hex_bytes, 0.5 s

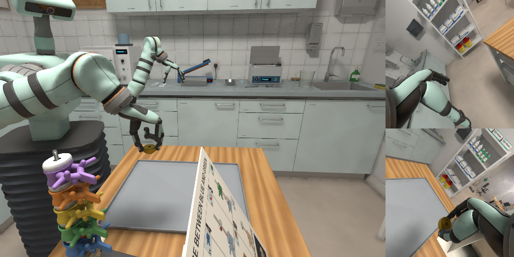R -104 233 467, 1 100 0, 99 -1 16, 14, tips 12 20 104, 13 57 105, 5 38 53. L -101 196 1156, 0 100 0, -98 0 -19, 81, tips 13 10 103, 18 -89 104, 3 -90 105. Base. Camera 1305, 0 37 93, 100 1 0

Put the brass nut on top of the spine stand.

5F95EB4EA8018117B8FFD800800800800800800800800800800800800800800800000800800800800800800800800800800800800
